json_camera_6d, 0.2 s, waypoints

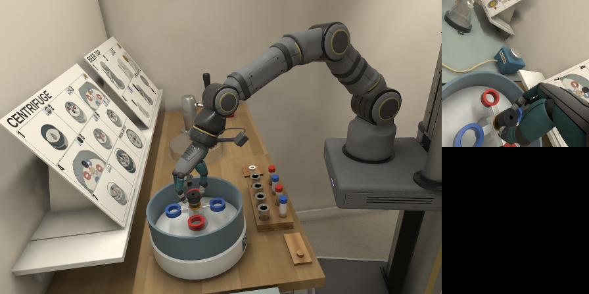R -62 105 697, 9 88 47, -80 34 -49, 20, tips 13 16 104, 14 60 105, 6 38 59. Base. Camera 563, -9 -88 -47
{"arm": {"position": [-0.062, 0.105, 0.697], "rotation": [0.592, 0.336, -0.732, -0.801, 0.342, -0.491], "gripper": 0.020, "thumb": [0.013, 0.016, 0.104], "index": [0.014, 0.060, 0.105], "middle": [0.006, 0.038, 0.059]}, "base": [0.000, 0.000, 0.000]}

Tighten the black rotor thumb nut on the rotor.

{"arm": {"position": [-0.063, 0.104, 0.697], "rotation": [0.592, 0.337, -0.732, -0.801, 0.342, -0.491], "gripper": 0.014, "thumb": [-0.002, 0.021, 0.104], "index": [0.028, 0.055, 0.105], "middle": [0.006, 0.038, 0.058]}, "base": [0.000, 0.000, 0.000]}
